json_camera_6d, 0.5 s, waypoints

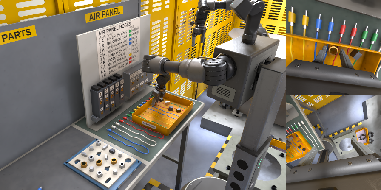R 416 -396 1840, -2 87 50, 70 -34 62, 110. L 88 51 1720, -23 76 61, 57 -40 71, 43. Base. Camera 936, 2 -87 -50
{"right": {"position": [0.416, -0.396, 1.840], "rotation": [-0.711, -0.363, 0.602, 0.703, -0.344, 0.623], "gripper": 0.110}, "left": {"position": [0.088, 0.051, 1.720], "rotation": [-0.787, -0.512, 0.343, 0.573, -0.402, 0.714], "gripper": 0.043}, "base": [0.000, 0.000, 0.000]}

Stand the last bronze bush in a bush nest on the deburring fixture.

{"right": {"position": [0.416, -0.395, 1.840], "rotation": [-0.711, -0.363, 0.602, 0.703, -0.344, 0.623], "gripper": 0.110}, "left": {"position": [0.087, 0.046, 1.716], "rotation": [-0.788, -0.512, 0.343, 0.573, -0.403, 0.714], "gripper": 0.000}, "base": [0.000, 0.000, 0.000]}
